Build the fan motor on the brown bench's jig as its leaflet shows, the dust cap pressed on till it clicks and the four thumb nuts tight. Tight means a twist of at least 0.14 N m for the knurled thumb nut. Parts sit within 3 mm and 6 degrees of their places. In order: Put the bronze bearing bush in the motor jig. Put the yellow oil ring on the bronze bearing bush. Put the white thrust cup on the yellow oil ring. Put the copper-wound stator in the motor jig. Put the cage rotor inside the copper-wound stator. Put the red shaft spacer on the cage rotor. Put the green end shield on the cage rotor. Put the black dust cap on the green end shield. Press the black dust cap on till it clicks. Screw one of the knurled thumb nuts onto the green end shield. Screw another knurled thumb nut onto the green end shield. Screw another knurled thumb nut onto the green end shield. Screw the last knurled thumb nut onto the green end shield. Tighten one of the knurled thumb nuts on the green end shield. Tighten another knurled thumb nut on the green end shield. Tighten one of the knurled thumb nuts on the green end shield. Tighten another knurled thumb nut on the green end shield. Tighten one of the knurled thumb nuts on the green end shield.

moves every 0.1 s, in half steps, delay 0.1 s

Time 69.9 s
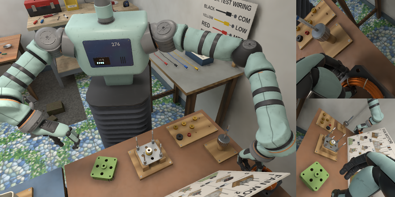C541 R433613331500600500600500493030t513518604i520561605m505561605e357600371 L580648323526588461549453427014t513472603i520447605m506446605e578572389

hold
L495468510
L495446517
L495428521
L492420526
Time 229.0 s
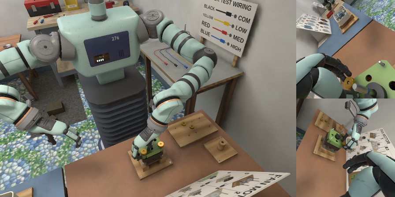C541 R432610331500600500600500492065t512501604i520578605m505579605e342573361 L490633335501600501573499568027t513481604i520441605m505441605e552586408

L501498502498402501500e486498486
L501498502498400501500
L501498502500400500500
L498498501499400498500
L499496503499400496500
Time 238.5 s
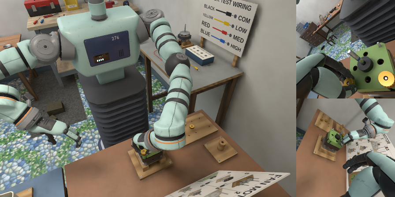C541 R432610331500600500600500492065t512501604i520578605m505579605e342573361 L490633336500600501586500450007t514471603i520453605m505451605e522583392

L499496503500488500500t500501500i500499500m500499500
L499498503500476500500i500499500m500498500
L501498502500446500500t500502500i500497500m500496500e563528528
L501498504500416500500t500504500i500495500m500494500
L502498506498404501500t500506500i500491499m500493500
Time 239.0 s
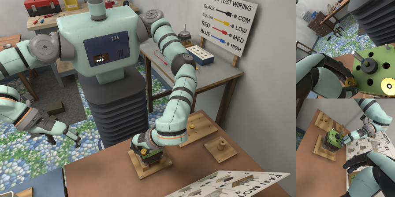C541 R432610330500600500600500492065t512501604i520578605m505579605e342573361 L489633335501600501596499471013t514475604i521450606m505449605e531586395

L503498503498400501500t499505500
L501498504499400503500i499495500
L499496504499400503500t499501500m500498500
L499496504499400503500
L499496504499402503500
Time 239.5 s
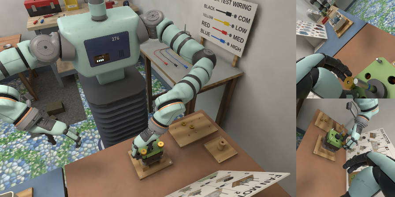C541 R432610330500600500600500492065t512501604i520578605m505579605e342573361 L490633335501600501580499561027t513480604i520441605m505442605e551587407

L499496503498402501500
L499498503500400500500t500500501
L501496502500400500500
L501496502499400498500
L498496501499400498500
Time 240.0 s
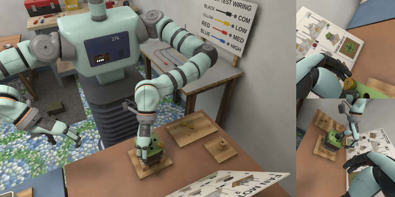C541 R432610330500600500600500492065t512501604i520578605m505579605e342573361 L490633335499600501497499600027t513480605i520441605m505441605e549582404

L499496503499400498500
L501496502501400496500
L501498502501406496500e417462460
L501496504501442497500
L501494504501480497500
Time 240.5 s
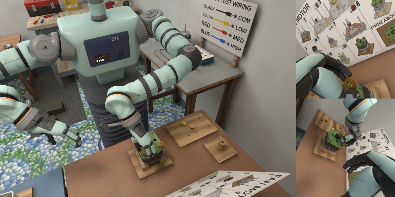C541 R432610330500600500600500492065t512501604i520578605m505579605e342573361 L490633335499600499418500557027t513480605i520441605m505441605e530576393

hold
hold
Lt500496500i500503500m500502501
Lt500494500i500505500m500504501
Lt500494500i500505500m500504500
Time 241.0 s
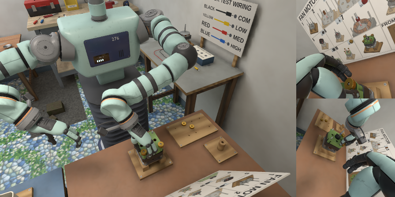C541 R432610331500600500600500492065t512501604i520578605m505579605e342573361 L490633335500600500413500549026t513480605i520441605m505441605e528574392

Lt500494500i500505500m500506500
L501498504t500500499i500505500m500506500
Lt500500499i500505500m500505500
Lt500495499i500501500m500501499
Lt501489498i500502499m500502498
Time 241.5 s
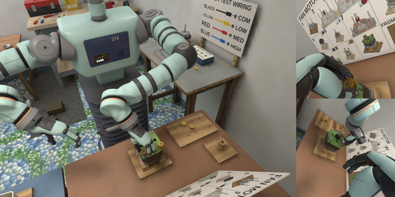C541 R432610330500600500600500492065t512501604i520578605m505579605e342573361 L490633335500600500413500549016t513476605i520448606m505447606e528574392

Lt501486497i499504498m500503498
Li499505498m500505498
L503496501500506500500i499506498
L503498503501544502500
L503498503501582502500
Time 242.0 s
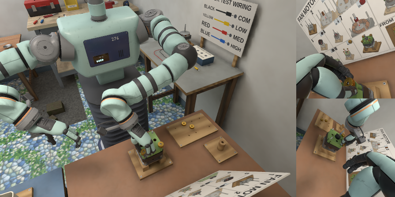C541 R432610330500600500600500492065t512501604i520578605m505579605e342573361 L490633335500600500417500555012t513473605i520449605m506448605e528575392

L501498504498600501500m499505498
L503498503498604501500t500490497
L503496503500602500500t500490497m500503499e566518546
L503498503498604501500
L503498501499604503500
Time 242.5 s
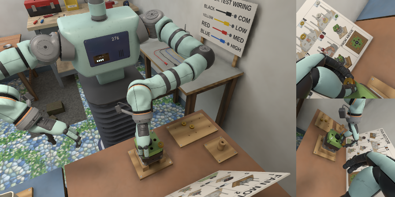C541 R432610331500600500600500492065t512501604i520578605m505579605e342573361 L490633335500600501495499600006t515470604i520451604m505451604e547583403

L503496501501604502500
L503496501499604503500t499490497
L502496499499602503500
L502496499501602502500
L500496500501602502500
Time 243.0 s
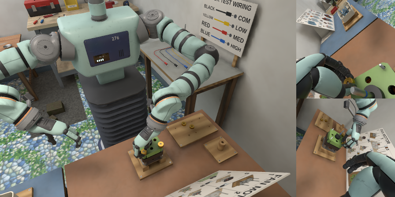C541 R432610331500600500600500492065t512501604i520578605m505579605e342573361 L490633336501600501581499559007t516469604i520451605m505450604e552585408

L498498501501604502500
L498498501501604502500
L499496503501604502500
L497496503501596502500m500504499
L495496504500560500500
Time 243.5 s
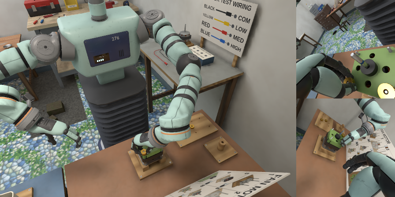C541 R432610330500600500600500492065t512501604i520578605m505579605e342573361 L490633336500600501594501466006t516469604i520450605m505450605e533586396

hold
L498496505499504498500i499504499
hold
hold
hold
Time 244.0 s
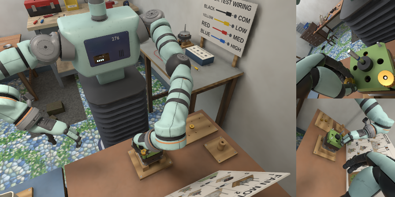C541 R432610330500600500600500492065t512501604i520578605m505579605e342573361 L490633336500600501587500450006t515469604i520451605m505451605e523584392

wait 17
Lt499492497
L498496505500496500500t500497500i500501500m500501500
L498498505500490500500t500501500i500499500m500499500
L498498505500478500500t500501500i500498500m500498500
L501498504500446500500t499503499i499497500m500496500e561530527
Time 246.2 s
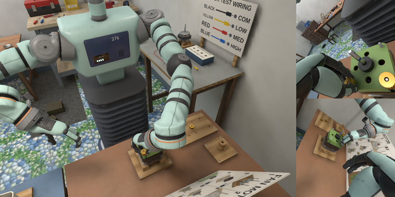C541 R432610330500600500600500492065t512501604i520578605m505579605e342573361 L490633336500600501588500453009t516472605i520450605m505451605e524584392

L501498504500416500500t499503499i500496500m500495500
L503498503498402501500t498507499i500492500m500492500
L503496503499400503500i500494500
L501496504499400503500
L499498504498400501500t499502500
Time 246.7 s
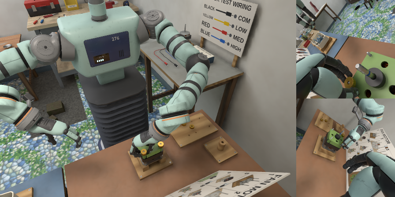C541 R432610331500600500600500492065t512501604i520578605m505579605e342573361 L490633335501600501597499526024t514479604i520442605m505443605e545590404

L499498503498400501500
L499496503499400503500e513486506
L499496504499402503500
L501496504500400500500
L501496502499400498500
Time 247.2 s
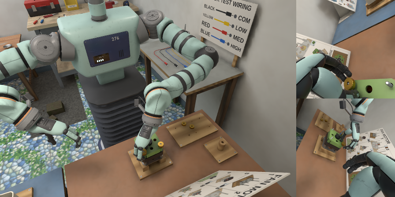C541 R432610330500600500600500492065t512501604i520578605m505579605e342573361 L490633335499600501534499594027t513481604i520441605m505441605e552586408

L498498501499400498500
L499496503499400498500
L501496502499400496500
L501498502501400496500e420468455
L501496504501408497500
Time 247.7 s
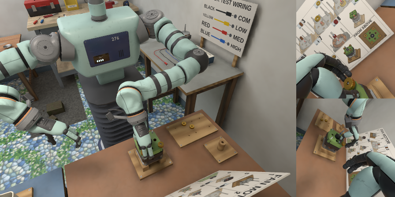C541 R432610330500600500600500492065t512501604i520578605m505579605e342573361 L490633335498600500443499582027t513481604i520441605m505441605e539583398

L501494504499442498500
hold
L501496504501496497500
hold
hold
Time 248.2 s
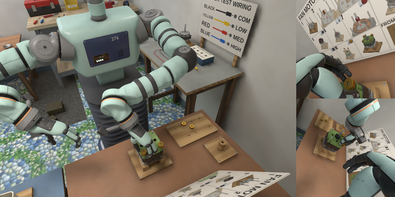C541 R432610330500600500600500492065t512501604i520578605m505579605e342573361 L490633335499600500413500549027t513481604i520441605m505441605e528577392

Lt500498500i500502500m501502500
Lt500495500i500504500m501504500
Li500504500
Lt500496500i500504500m500504500
Lt500496500i500504500m500504500
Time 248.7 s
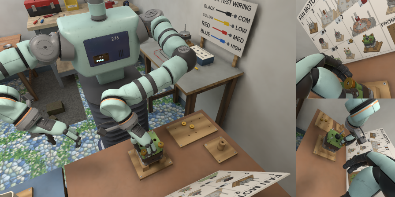C541 R432610330500600500600500492065t512501604i520578605m505579605e342573361 L490633335500600500413500549020t513477604i520444605m506444605e528577392

Li500504500m500504500
L501496502500508500500t500501500i500501500m499500500
L501498502500544500500t500497499i500501499m499501499e535516515
L501498504501582502500t500492498i499503499m500503499
L501496504501600502500t501490497i499505498m500505498
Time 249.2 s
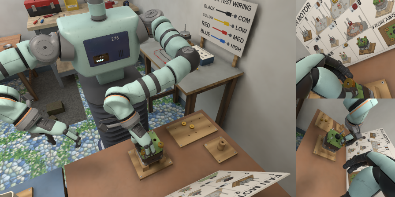C541 R432610330500600500600500492065t512501604i520578605m505579605e342573361 L490633335500600500427500568016t513475604i520447605m505446605e531579394

L503496503498602501500
L503498503498602501500t499491498
L503498503499604503500m500504499e555508542
L503496503501604502500
L503496503501602502500
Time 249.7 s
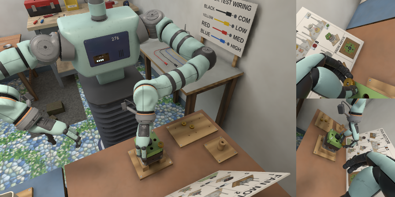C541 R432610331500600500600500492065t512501604i520578605m505579605e342573361 L489633335500600501516499599013t515473604i520448604m505447605e550585405

L503498501499602503500
L504498501499602503500
L502496499501602502500
L502496499501602502500
L502496499501602504500t496492497m500505498
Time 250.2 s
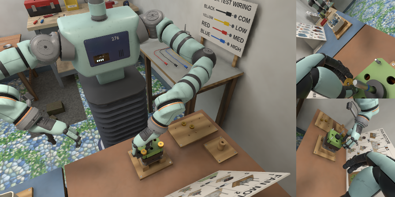C541 R432610331500600500600500492065t512501604i520578605m505579605e342573361 L490633336501600500591499542013t516473604i520448604m505447605e550587406

L500496500501604502500
L498496501501604502500
L499496503502596499500
L499496504502560499500
hold
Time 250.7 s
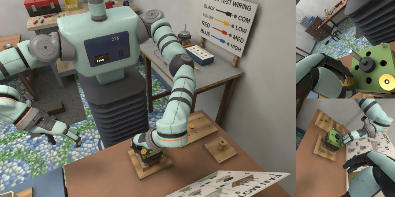C541 R432610330500600500600500492065t512501604i520578605m505579605e342573361 L490633335500600501588501453014t515473604i520447605m505448605e526585393

L500496506499504498500
Lt495491497m500503499
L499496504
hold
hold
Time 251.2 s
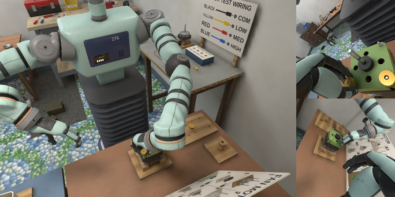C541 R432610330500600500600500492065t512501604i520578605m505579605e342573361 L490633336500600501586500450014t514474604i520447605m505448605e522584392

Lt497493498i500504499m500502499
L501496504500496500500t499498500i500501500m500501500
L501496504500488500500t500501500i500499500m500499500
L499496504500478500500t500501500i500499500m500499500
L501496504500448500500t500502500i500498500m500498500
L501498504500416500500t500502500i500497500m500497500
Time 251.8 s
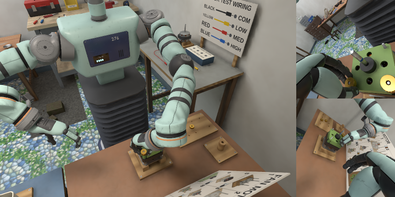C541 R432610330500600500600500492065t512501604i520578605m505579605e342573361 L489633335501600501593500463017t515476605i520446605m505447605e526585393

L502498506498402501500t500503500i500496500m500496500
L502496506498400501500i500498500
L501496504499400503500t499502500i500499500m500497500
L499498504499400503500i500499500
L499498504498400501500t499501500m500498500
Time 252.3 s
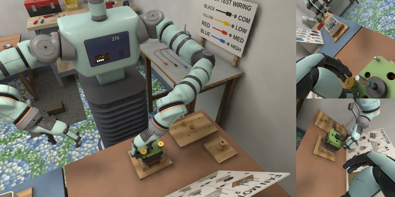C541 R432610331500600500600500492065t512501604i520578605m505579605e342573361 L490633335501600501585498553024t514479605i520442605m505443605e549588406

L501496502498402501500t499501500
L501496502498402501500
L499496503498400501500
L501496502498400501500
L501496502499400498500
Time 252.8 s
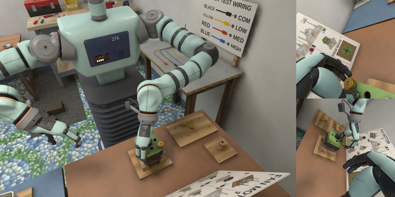C541 R432610330500600500600500492065t512501604i520578605m505579605e342573361 L490633335499600501506499600026t513480605i520441605m505441605e551582406

L501498502499400498500
L501496502499400498500e425476452
L501496502501400497500
L501496502501406497500
L501496504501442496500
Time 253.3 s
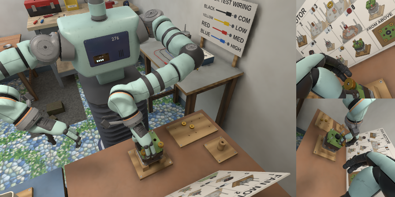C541 R432610330500600500600500492065t512501604i520578605m505579605e342573361 L490633335498600500423499563027t513480605i520441605m505441605e534577395

hold
L501496504
L503496503500500500500
Lt500497500i500502500m500502500
L499496503t500494500i500504500m500504500
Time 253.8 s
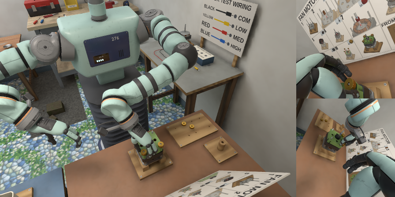C541 R432610331500600500600500492065t512501604i520578605m505579605e342573361 L490633335500600499413500549027t513480605i520441605m505441605e528574392

L499496503
Lt500495500i500504500m500504500
Lt500501500i500504500m500504500
Li500504500m500504500
L501498504500506500500i500504500m500502500
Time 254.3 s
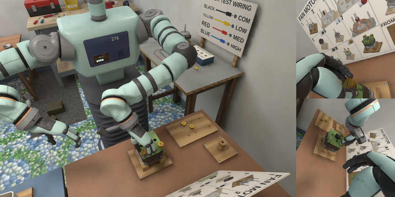C541 R432610330500600500600500492065t512501604i520578605m505579605e342573361 L490633335500600500413500549018t513477605i520447605m505446605e528574392

L501498504501542502500t500498499i499500500m501500500
L499496504501582502500t500493498i499501499m500502499
L500496506500598500500t501489498i499503499m500504499
L501496504498594501500t500489497i499505498m499505498
L501496502498558501500i499506498
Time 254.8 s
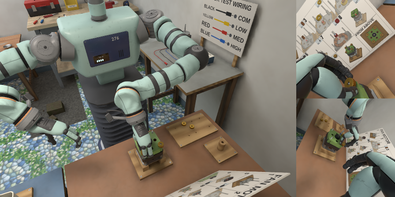C541 R432610331500600500600500492065t512501604i520578605m505579605e342573361 L490633335500600501456499590015t515475604i520447605m505447605e540580398

L501496502498520501500t497491497i499507498m500505498
hold
Lt496491497i500505498
Lt497493498i500503499m500503499
Lt499497500i500501500m500501500
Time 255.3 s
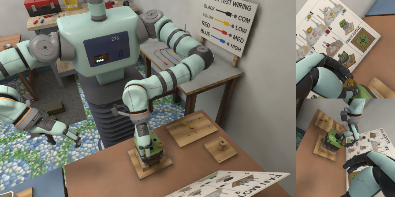C541 R432610330500600500600500492065t512501604i520578605m505579605e342573361 L490633335500600500472500596014t516475604i520449605m505448605e545582401

L501496504500502500500t500501500i499499500m500499500
Lt500501500i499499500m500499500
Lt500502500i500498500m500498500
Lt499502500i500497500m500497500
Lt499506500i500493500m500493500
Lt498506500
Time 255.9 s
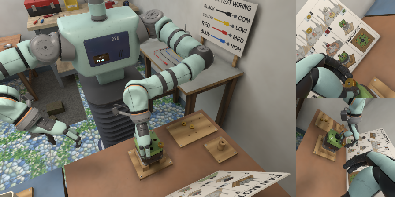C541 R432610330500600500600500492065t512501604i520578605m505579605e342573361 L490633335500600500473500596019t516477604i520446605m505446605e545582401

L501498502t498504500m500495500
Lt498502500
L501494502i501499500
L501474504500504500500t499500500
L501448504500508500500t499500500
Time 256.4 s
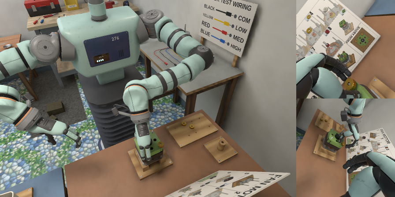C541 R432610330500600500600500492065t512501604i520578605m505579605e342573361 L490632335500600500473500596031t514482605i519440605m505439605e545582401

L505424509500512500500
L514412521500514500500e526444514
L536438547
L557474571500504500500
L570494581
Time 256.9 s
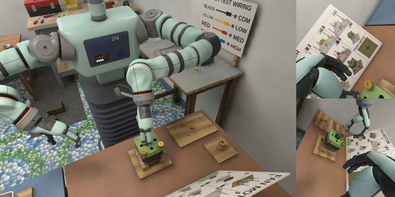C541 R432610330500600500600500492065t512501604i520578605m505579605e342573361 L494615340500600500482500598031t513482605i520439605m505439605e552571406

L572504582
L569522579
L563540575
L557552571
L554562568
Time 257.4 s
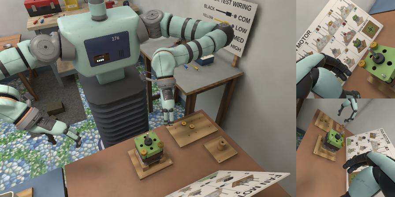C541 R432610331500600500600500492065t512501604i520578605m505579605e342573361 L512620361500600499483501599031t513482605i520439605m505439605e570572428

L554568566
L555568563
L552568562
L549564559
L539550548
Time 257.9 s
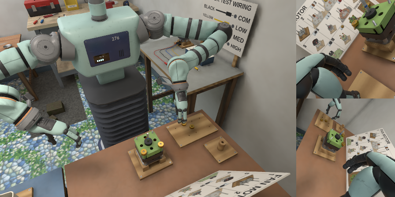C541 R432610331500600500600500492065t512501604i520578605m505579605e342573361 L527638379500600500483500599031t513482605i520439605m505439605e578579451

L525536534
L513518519
hold
hold
hold
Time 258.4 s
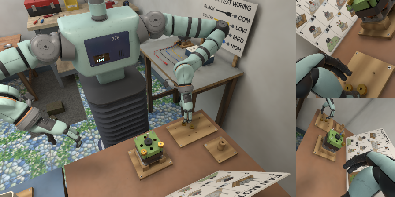C541 R432610331500600500600500492065t512501604i520578605m505579605e342573361 L534647386500600500483500598031t513482605i520439605m505439605e579581462

hold
hold
L498498501
hold
L498498501
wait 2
L501510504
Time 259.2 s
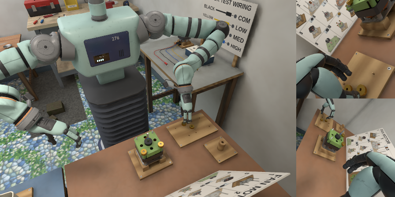C541 R432610331500600500600500492065t512501604i520578605m505579605e342573361 L533647386500600500483500598031t513482605i520439605m505439605e579581461

L504524505
L503532503
L501536504
L501530502
L501522502
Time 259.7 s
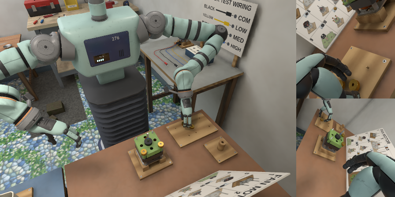C541 R432610331500600500600500492065t512501604i520578605m505579605e342573361 L534655386500600500483500598031t513482605i520439605m505439605e578586461

L499510503
hold
hold
hold
L499498498t500495500i500504500m500505500
L499498496
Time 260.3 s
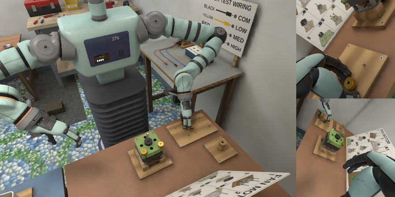C541 R432610331500600500600500492065t512501604i520578605m505579605e342573361 L534658386500600500483500598031t513482605i520439605m505439605e578588461

Lt500495500i500504500m500505500
Lt500495500i500504500m500505500
Lt500496500i500504500m500505500
L500496500t500496500i500504500m500505500
L500494500t500501500i500505500m500505500
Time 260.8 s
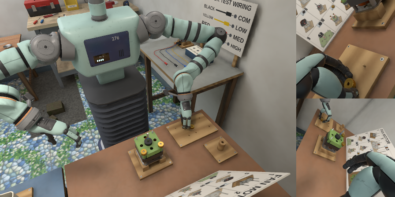C541 R432610331500600500600500492065t512501604i520578605m505579605e342573361 L534658386500600500483500598018t513477605i520446605m505447605e578588461

L501490502i500505500m500501500
L501482502i500505500
L498476501i500505500
L498470501t500494499i499501500m500503499
L501468502t500489498i499502499m500505499
